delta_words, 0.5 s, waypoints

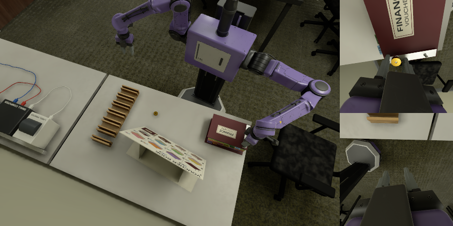R -250 846 835, 0 100 0, -99 0 16, 42. L 427 950 293, 0 100 0, 67 0 75, 36. Base. Camera 1048, 1 90 44, 100 -1 0

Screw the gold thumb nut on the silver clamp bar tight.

R right 0 L right 0 ccw 76 B500500500
